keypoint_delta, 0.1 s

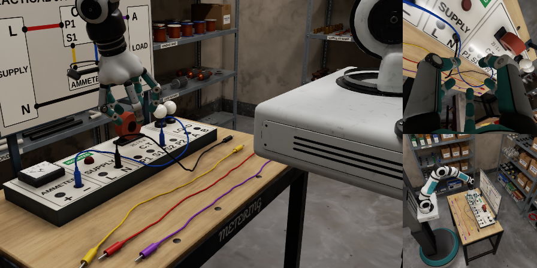R -158 296 911, 18 96 22, 72 -28 63, 66, tips 0 -42 146, 38 -12 146, 24 33 146, -24 33 147, -39 -13 146. Base. Camera 1267, 0 36 93, 100 1 0

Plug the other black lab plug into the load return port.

R542496512486506471463500543t500489500i511496500m507510500r493510500l489497500
